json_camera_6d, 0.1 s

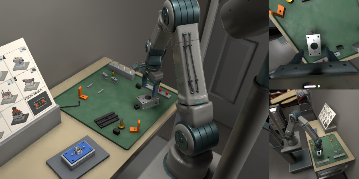R 68 -1 1343, -8 78 62, -52 -56 64, 74. Base. Camera 922, 8 -78 -62
{"arm": {"position": [0.068, -0.001, 1.343], "rotation": [-0.847, 0.270, -0.457, -0.524, -0.561, 0.641], "gripper": 0.074}, "base": [0.000, 0.000, 0.000]}

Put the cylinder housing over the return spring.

{"arm": {"position": [0.068, 0.002, 1.345], "rotation": [-0.849, 0.271, -0.454, -0.523, -0.564, 0.640], "gripper": 0.074}, "base": [0.000, 0.000, 0.000]}
